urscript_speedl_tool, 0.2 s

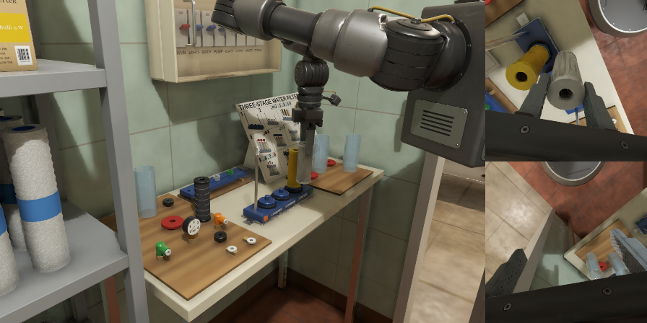R 577 58 966, 0 100 0, -95 0 -31, 110. L 187 299 959, 0 100 0, 12 0 -99, 43. Base. Camera 481, 0 34 94, 100 -1 0

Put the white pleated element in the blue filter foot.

speedl(in_tool([0.000, 0.000, 0.000, 0.00, 0.00, 0.00]), a=5) # right
rq_move(0) # right
speedl(in_tool([-0.225, 0.070, 0.000, 0.00, 0.00, 0.00]), a=5) # left
rq_move(175) # left
set_base([0.000, 0.000, 0.00])
